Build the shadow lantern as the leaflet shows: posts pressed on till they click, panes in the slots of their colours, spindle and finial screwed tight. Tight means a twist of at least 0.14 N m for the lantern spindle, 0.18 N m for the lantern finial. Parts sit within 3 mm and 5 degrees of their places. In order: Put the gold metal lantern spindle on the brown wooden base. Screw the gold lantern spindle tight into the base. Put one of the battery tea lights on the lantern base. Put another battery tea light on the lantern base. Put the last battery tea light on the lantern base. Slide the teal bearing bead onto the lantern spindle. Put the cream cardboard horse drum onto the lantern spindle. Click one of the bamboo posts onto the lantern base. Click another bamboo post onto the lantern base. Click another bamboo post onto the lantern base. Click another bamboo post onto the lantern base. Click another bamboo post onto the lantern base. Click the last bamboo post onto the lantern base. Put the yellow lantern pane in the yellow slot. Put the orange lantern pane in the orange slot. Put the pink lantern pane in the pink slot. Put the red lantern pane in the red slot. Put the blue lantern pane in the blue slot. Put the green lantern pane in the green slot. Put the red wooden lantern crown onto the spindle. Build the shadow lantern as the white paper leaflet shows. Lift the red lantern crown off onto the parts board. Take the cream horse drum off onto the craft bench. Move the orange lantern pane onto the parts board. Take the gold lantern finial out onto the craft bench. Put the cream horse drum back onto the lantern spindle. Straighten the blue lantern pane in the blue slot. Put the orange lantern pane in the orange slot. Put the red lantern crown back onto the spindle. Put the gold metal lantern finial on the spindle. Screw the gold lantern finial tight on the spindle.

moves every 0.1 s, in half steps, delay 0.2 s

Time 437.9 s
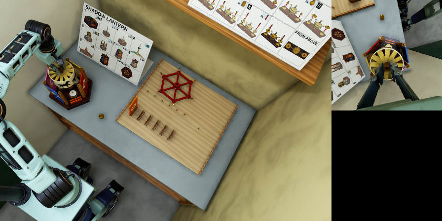C569 R409767391499600501447500415021e392679306

R502542499
R500560500e484520512
R500566500
R500562500502500499500
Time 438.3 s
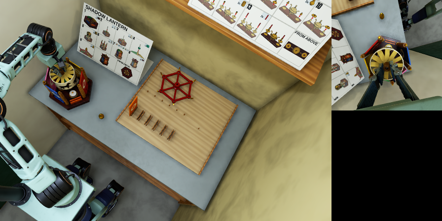C569 R409775391499600501447500415021e390682308

R502550499
R502528499
hold
hold
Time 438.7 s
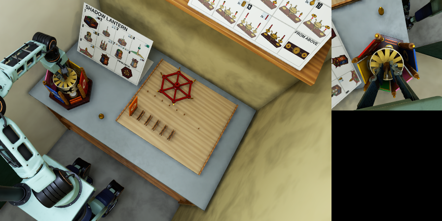C569 R409785391500600501447501415021e388685310

hold
R500498500500500500517
hold
hold
R500500500
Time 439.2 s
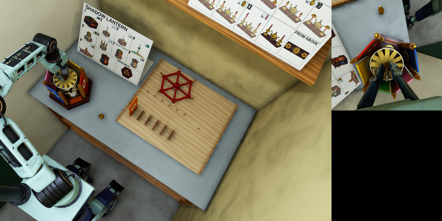C569 R409785391500600501447501415027e388685310

hold
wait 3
R500468500
R500432500
R497400497
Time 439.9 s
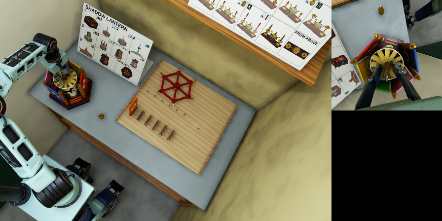C569 R409785391500600501447501415038e389684310

R492390491499500498490
R480414470
R464452446497500500500e492468444
R454498431
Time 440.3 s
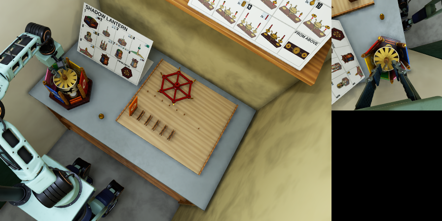C569 R408763389500600502447502415035e391676302

R453532433497500500500
R467560452
R487574479
R498572494
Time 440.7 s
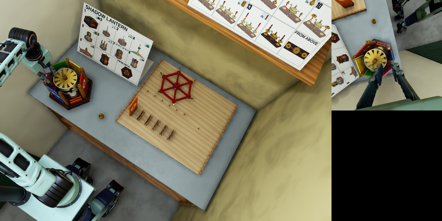C569 R398765375500600501447500415028e388672291

R499554498
R500528500
R500508500
hold
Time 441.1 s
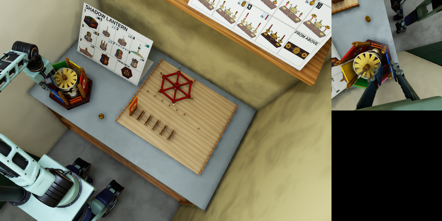C569 R397778374500600500447500415028e386675294

hold
hold
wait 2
R497514500
R497530500
